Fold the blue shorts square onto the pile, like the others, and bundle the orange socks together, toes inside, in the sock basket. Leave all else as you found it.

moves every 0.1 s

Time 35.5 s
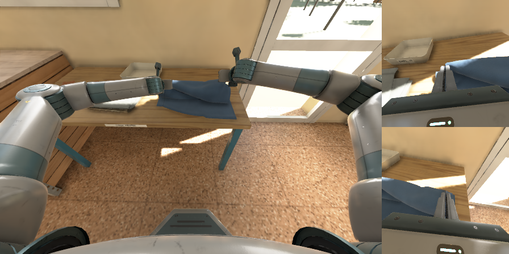C549 R547591420499557582600500501004e622552322 L460607435500547588600500501004e390563329 E500549

R499464541502500500500 L500480523
R499465543 L500481523
R499468545 L500483523e515490508
R499469546502500500500 L500483524e517488509
R499471547 L499483525
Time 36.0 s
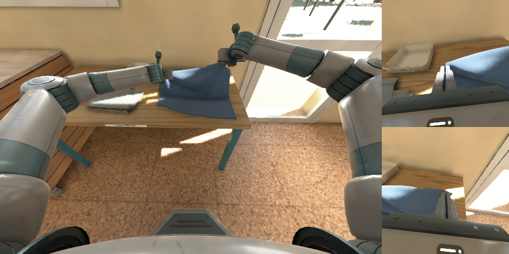C549 R547577440499556583600500501004e612545328 L460599446500547588600500500004e395558332 E500549

R499473548503500500500 L499485525
R500476546 L500486524
R500480541 L500488521
R500484535502501500500 L500490517
R500487528 L499492514
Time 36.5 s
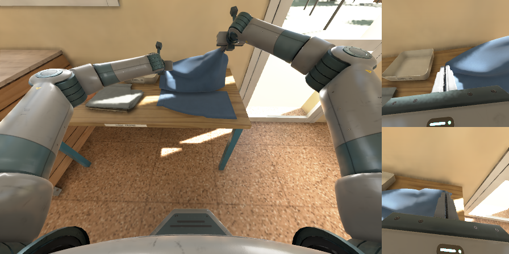C549 R547567460499554584600500501004e597541334 L460593457500547588600500501004e402555334 E500549

R500492517 L500494508
hold
hold
hold
hold
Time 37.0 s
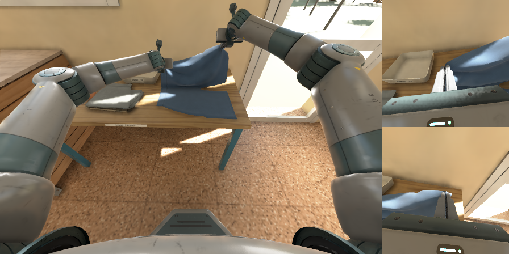C549 R547565465499553585600500501004e592540335 L460592459500547588600500500004e404555335 E500549

hold
hold
L500499499
hold
hold
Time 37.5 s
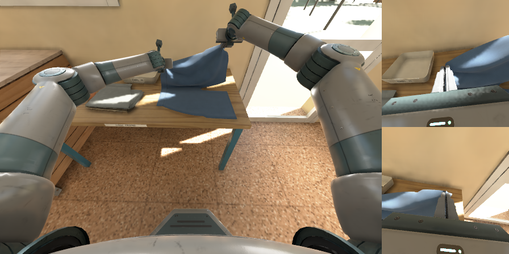C549 R547565465499553585600500501004e592540335 L460592459500547588600500500004e404555335 E500549

hold
hold
hold
hold
hold
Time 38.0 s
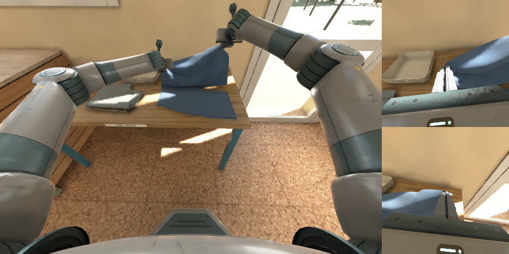C549 R547565465499553585600500501004e592540335 L460592459500547588600500500004e404555335 E500549

hold
hold
hold
hold
hold
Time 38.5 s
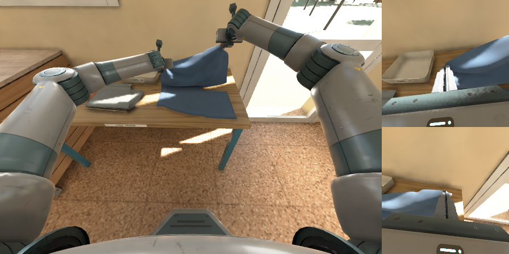C549 R547565465499553585600500501004e592540335 L460592459500547588600500500004e404555335 E500549

hold
R500507497 L500504497
R500516495 L500510495
R501523493 L499514493
R501523493501500500500 L499515493
